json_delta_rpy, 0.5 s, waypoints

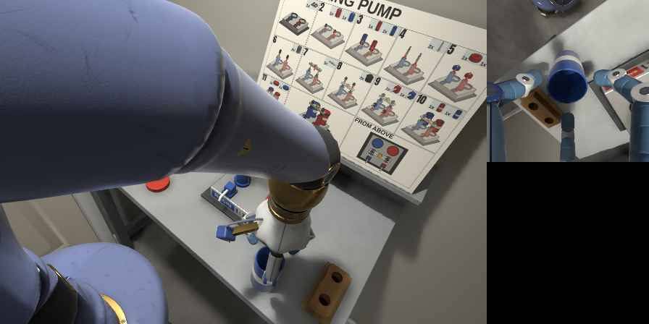R 342 -184 115, 0 0 -100, 94 34 0, 67, tips 0 -41 147, 36 21 147, -36 21 147. Base. Camera 105 -231 589, 61 32 -73, 54 -84 8

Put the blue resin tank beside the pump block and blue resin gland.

{"arm": {"position": {"x": -0.7, "y": -0.3, "z": -26.8}, "thumb": {"thumb_x": 0.0, "thumb_y": 0.3, "thumb_z": -0.1}, "index": {"index_x": -0.5, "index_y": -0.4, "index_z": -0.1}, "middle": {"middle_x": 0.1, "middle_y": -0.3, "middle_z": -0.1}}}
